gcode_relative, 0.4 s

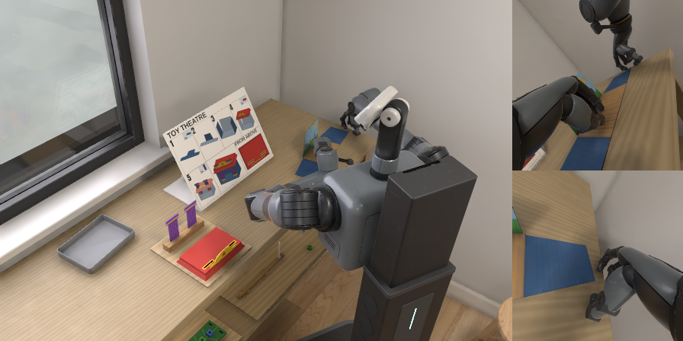R 732 -401 2, -10 2 -99, 99 -9 -10, 28, tips 17 16 108, 27 77 109, 6 44 75, -13 40 67. L 616 -190 22, 46 -20 -86, -80 33 -50, 5, tips 17 -37 123, 25 -59 125, 6 -59 125, -13 -40 67. Base. Camera -751 733 1196, 72 -33 -61, -42 -91 0

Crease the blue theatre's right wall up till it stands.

T1 G91 G1 X0.5 Y0.7 Z-4.0 A0.0 B0.0 C0.0 S28.5
T2 G91 G1 X-0.6 Y-0.4 Z-3.2 A0.0 B0.0 C0.0 S11.1
T2 M100 (thumb) 0.2 3.2 0.6
